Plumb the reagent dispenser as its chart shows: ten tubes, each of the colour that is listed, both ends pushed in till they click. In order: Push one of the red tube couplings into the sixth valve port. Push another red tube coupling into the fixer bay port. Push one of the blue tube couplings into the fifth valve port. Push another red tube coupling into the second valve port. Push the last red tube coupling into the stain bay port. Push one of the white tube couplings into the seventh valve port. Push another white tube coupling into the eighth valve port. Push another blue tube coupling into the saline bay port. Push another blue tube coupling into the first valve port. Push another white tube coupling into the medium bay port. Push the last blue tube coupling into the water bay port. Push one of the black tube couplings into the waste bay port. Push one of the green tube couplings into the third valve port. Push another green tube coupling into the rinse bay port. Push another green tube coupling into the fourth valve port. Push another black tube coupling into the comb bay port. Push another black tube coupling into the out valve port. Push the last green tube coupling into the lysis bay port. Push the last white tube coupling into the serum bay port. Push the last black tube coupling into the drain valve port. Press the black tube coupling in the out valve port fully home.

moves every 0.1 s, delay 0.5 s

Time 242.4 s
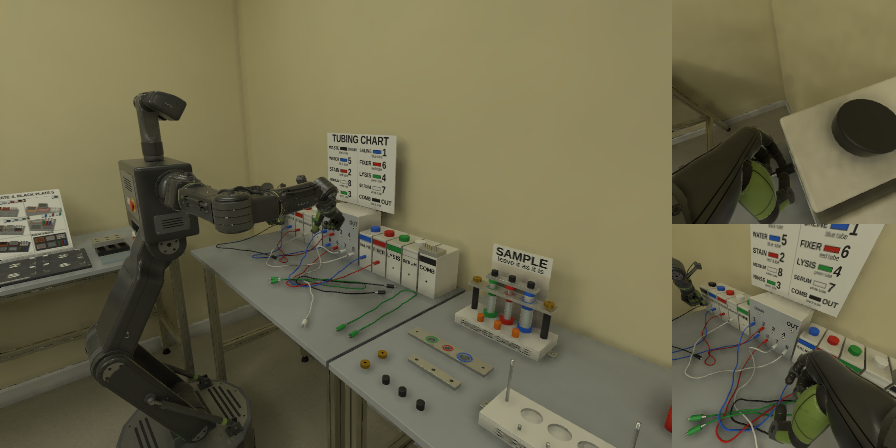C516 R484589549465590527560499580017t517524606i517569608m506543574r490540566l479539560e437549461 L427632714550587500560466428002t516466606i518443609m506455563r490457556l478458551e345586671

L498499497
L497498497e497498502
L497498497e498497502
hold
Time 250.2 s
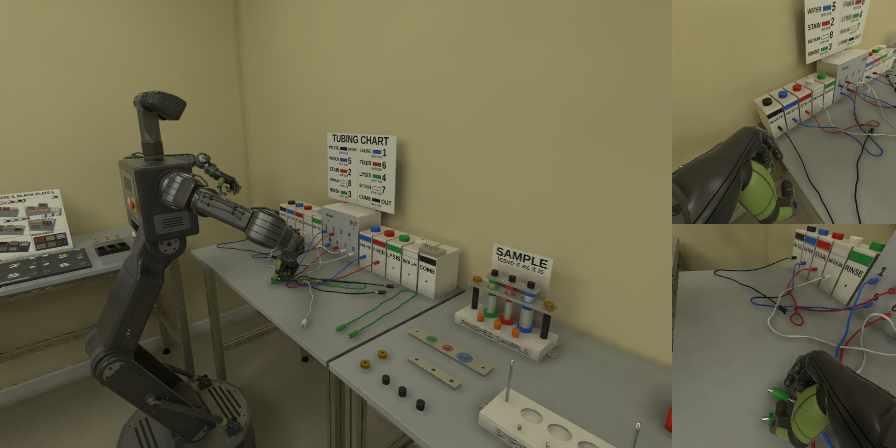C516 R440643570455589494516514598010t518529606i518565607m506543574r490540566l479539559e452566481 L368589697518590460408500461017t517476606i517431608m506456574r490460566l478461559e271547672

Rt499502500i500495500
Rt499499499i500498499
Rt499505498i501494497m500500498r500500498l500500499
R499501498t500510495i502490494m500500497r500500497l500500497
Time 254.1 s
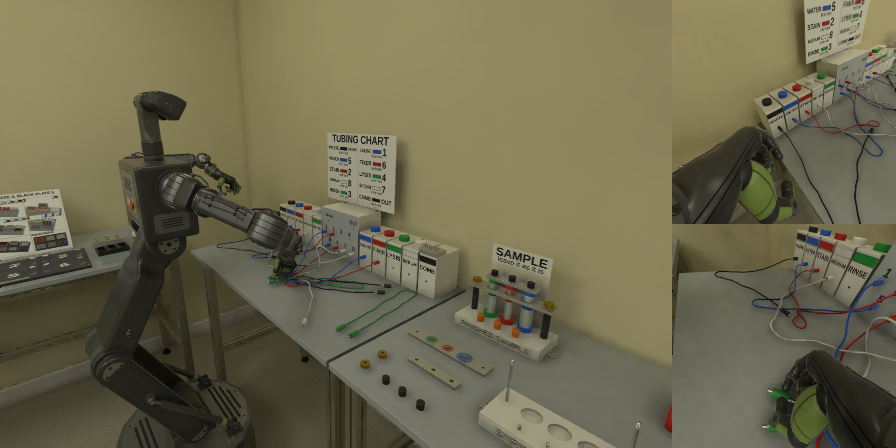C516 R437643574455589494516514598003t519533607i518557609m506545563r490542556l478541551e453567484 L368589697517590460408500461017t517476606i517431608m506456574r490460566l478461559e271547672

hold
Ri502488493r500501499l500501500
Rt500511494i502490494m500500501r500501500l500500501
Rt500504498i501498497m500499505r500500503l501498502
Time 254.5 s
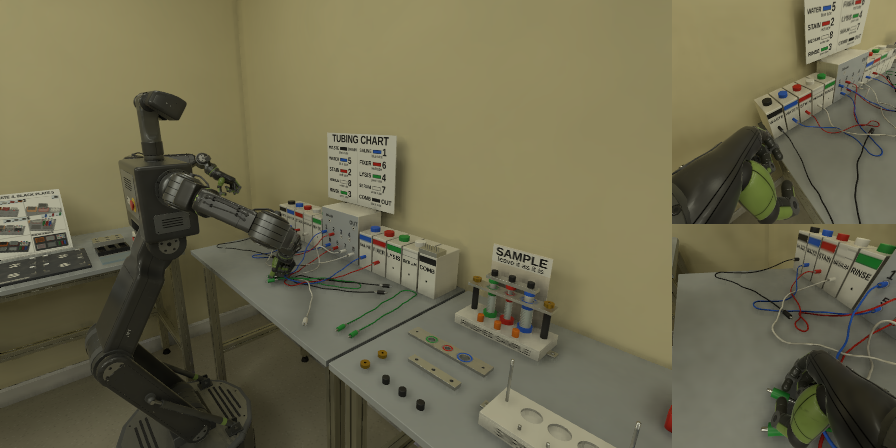C516 R436643575455589494516514598003t519533607i518557609m506545563r490542556l478541551e453568484 L368589697518590460408500461017t517476606i517431608m506456574r490460566l478461559e271547672

Rt499498500i499506499m500498508r500498508l501497505
Rt499495501i499508499m500500506r500498505l500499505
Rt499494501i499508500m500501504l500499504
Rm500501503r500500502
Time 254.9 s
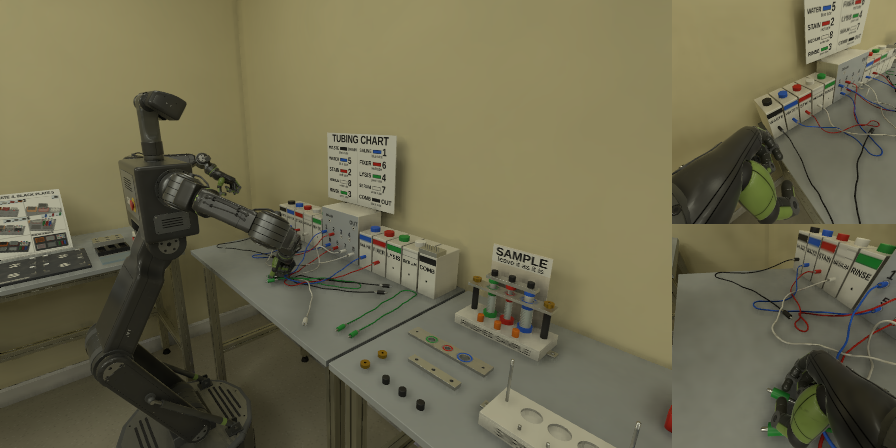C516 R436643575455589494516514598003t519533607i518557609m506545563r490543556l478542551e453568485 L368589697518590460408500461017t517476606i517431608m506456574r490460566l478461559e271547672

Rt499498499i500501501m500499504l500500502
Rr500500502l501500502
R499500499503500500500t500500499i500499500r500500502
R499501499507500499500t500501500l500500501
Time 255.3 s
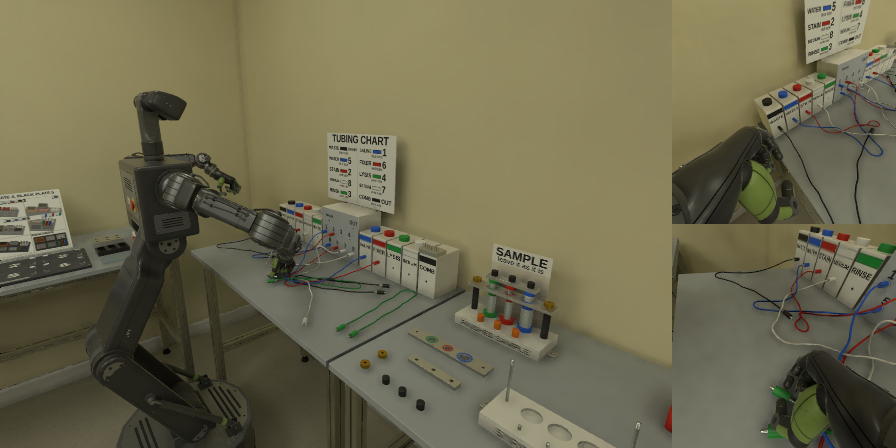C516 R436644575455589494516514598010t518529608i518564607m506544570r490541562l478539557e453568485 L368589697518590460408500461017t517476606i517431608m506456574r490460566l478461559e271547672

R499502499509500499500
R499503498509500499500t500501500
R500504497507500498500t499501500 L500499499
hold
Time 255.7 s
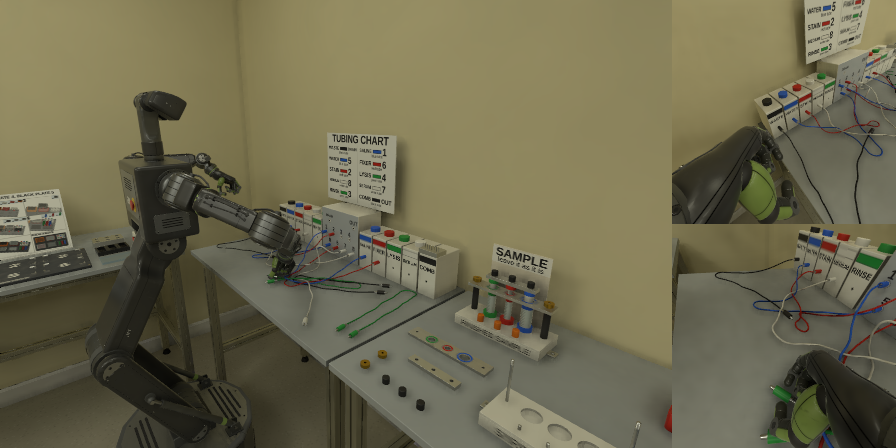C516 R436644575455589497516511598012t517527606i518565608m506543574r490541565l479539559e453568484 L368589697518590460408500461017t517476606i517431608m506456574r490460566l478461559e271547672

Rt497499500
Rt496498500
hold
Rt500499500l501500500
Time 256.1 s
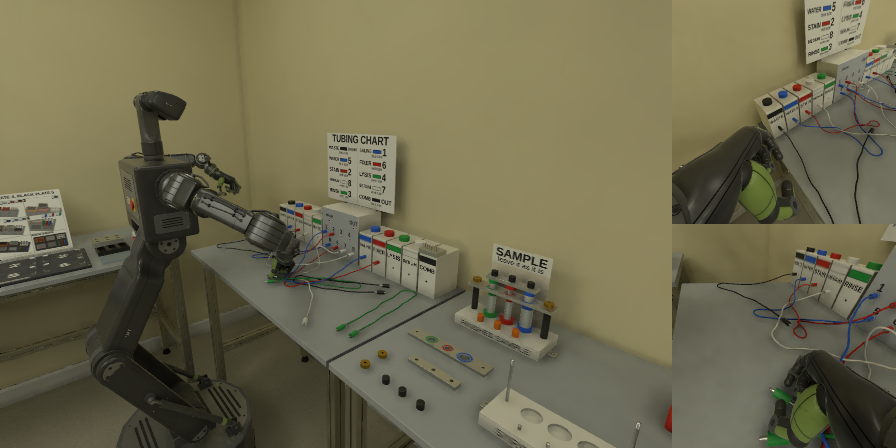C516 R436643576457590506516501599009t520530606i518565608m506543574r490541565l478539559e451568481 L368589697518590460408500461017t517476606i517431608m506456574r490460566l478461559e271547672

Rt501504500i501495500
hold
Ri500495500
Rt500502500i500495500
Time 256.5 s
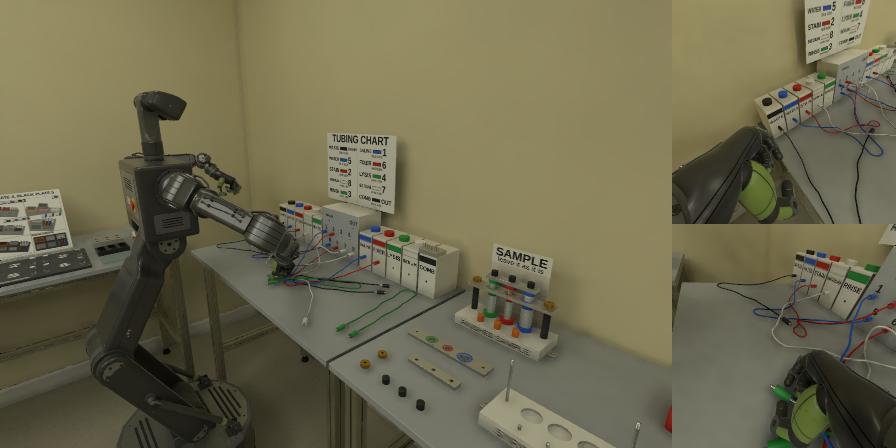C516 R436645576457590507516500599010t517529606i518565608m506543574r490541565l478539559e451569481 L369589697517590460408500461017t517476606i517431608m506456574r490460566l478461559e271548672

Ri500495500
Rt500501499i500496498m500500499
Rt501507497i502492496m500500497r500500497l500500498
R500499499t501512495i502489494
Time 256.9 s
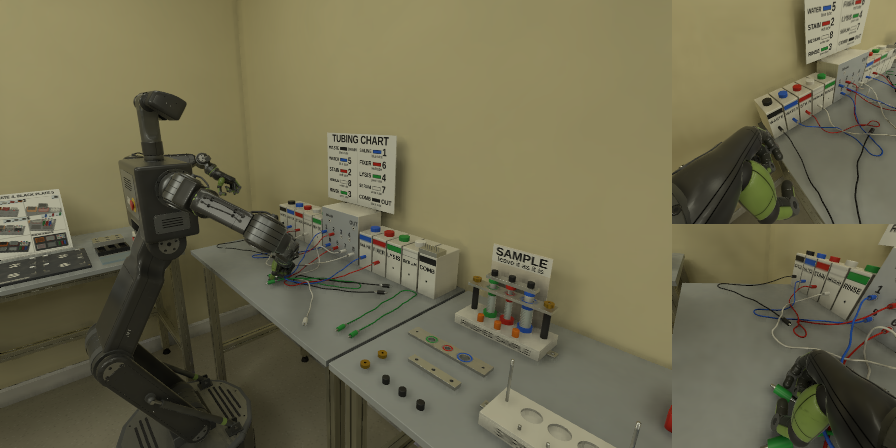C516 R436645576457590507516500599004t517532606i518561608m506543574r490541565l479539560e451569481 L368589697518590460408500461017t517476606i517431608m506456574r490460566l478461559e271547672

R500498499m500500497r500500497l501500497
Rm500500497r500500497l501501497
Ri502489494m500500497
Rt502511495m500500497r500500497l500500498
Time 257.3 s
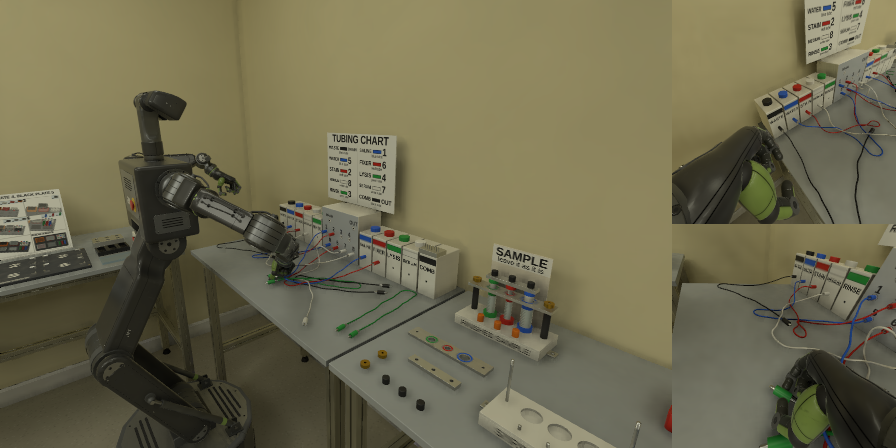C516 R436645576457590507516500599002t517533606i518558608m507543573r490541565l479539559e451569481 L368589697518590460408500461017t517476606i517431608m506456574r490460566l478461559e271547672

Rm500500497r500500497l500500498
hold
Rm500500497r500501498l500501498
hold
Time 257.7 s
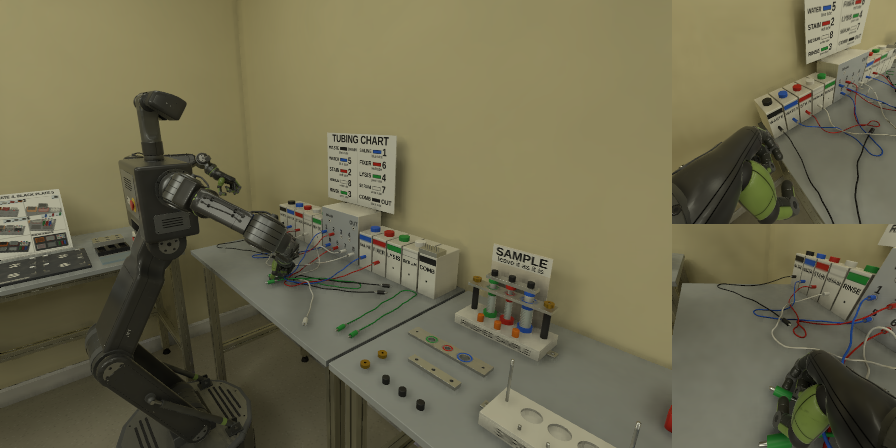C516 R436644576457590507516500599001t517534606i518557608m507543569r490541561l479540555e451568481 L368589697518590460408500461017t517476606i517431608m506456574r490460566l478461559e271548672

hold
Rm500501498r499501498l500501499
R499495499t502515493i503485491
R499485500t502516492i503484490m500501499r499501499l500501499
R502472501500501500500
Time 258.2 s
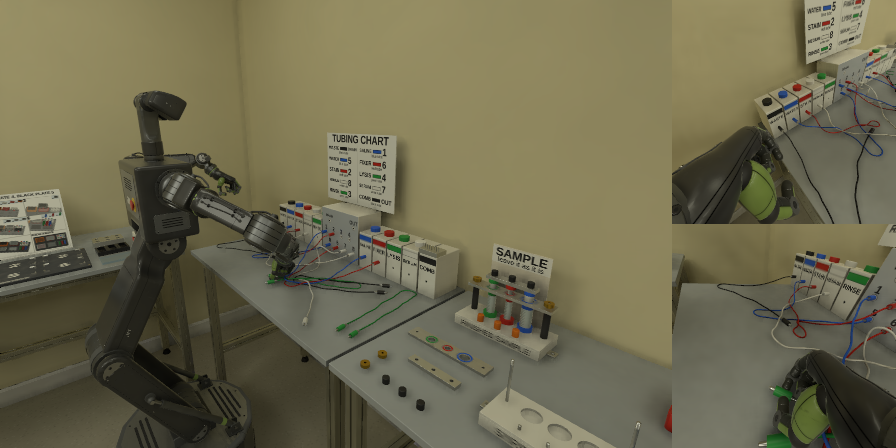C516 R436644576457590507516500599001t517535606i518557608m507543564r491541558l479540552e451568481 L368589697518590460408500461017t517476606i517431608m506456574r490460566l478461559e271548672

R506460503499504500500t503516491r500501500
R510458505498510501500
R513465507497518502500
R515474508496523502500e501488498
R515481509495525502500
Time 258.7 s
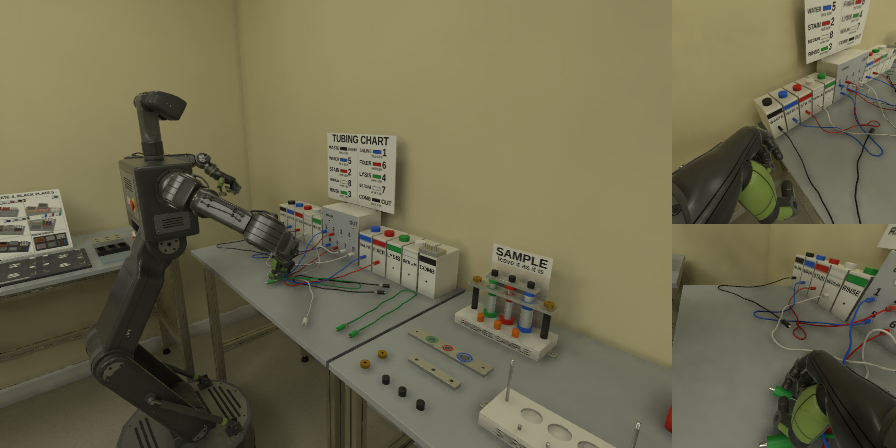C516 R436640576457590507516500599001t516535606i519557608m507545563r490542556l478542551e451566479 L369589697518590460408500461017t517476606i517431608m506456574r490460566l478461559e271547672

R515485510496526502500
R514489510496526503500
R515490510497526503500
R515491509497527503500
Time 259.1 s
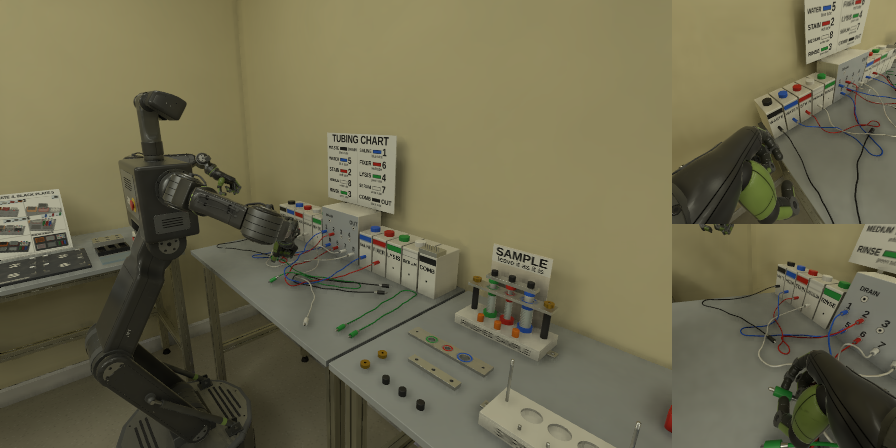C516 R441624579458590512535504594001t516535606i520557608m507545563r490543556l478542551e450560477 L368589697518590460408500461017t517476606i517431608m506456574r490460566l478461559e271548672

R515493509497526504500
R515495509498526504500
R515496510498526504500
R515496510498526505500
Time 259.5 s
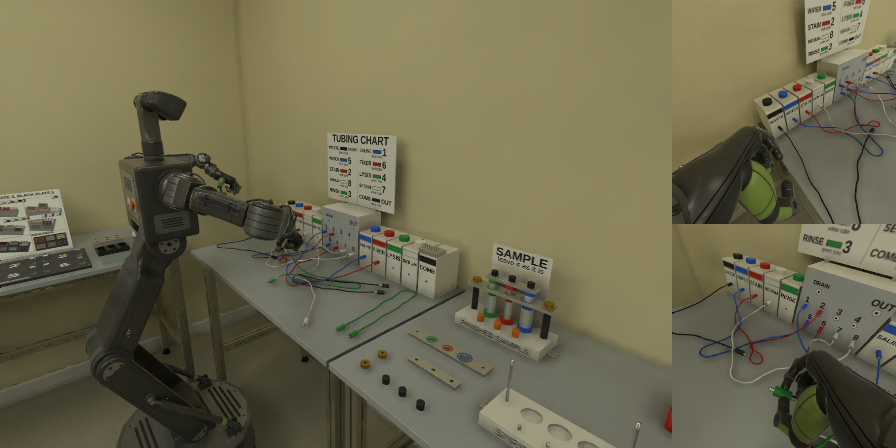C516 R448619584461589522567511573001t516535606i520557608m507545563r490543556l478542551e452560480 L368589697518590460408500461017t517476606i517431608m506456574r490460566l478461559e271548672

R516497510499526505500e509504524
R516497510499526504500e509504525
R516497510499526505500e509503526
R515497510500525505500
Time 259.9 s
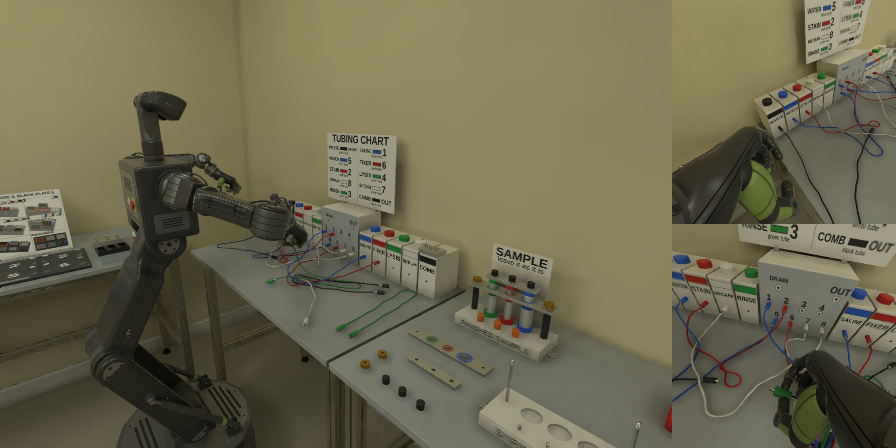C516 R456616590468588534591519537001t516535606i520557608m507545563r490543556l478542551e455563487 L368589697518590460408500461017t517476606i517431608m506456574r490460566l478461559e271548672

R515497510501525504500
R516498511501526504500
R517500511501526505500
R517501512502525505500
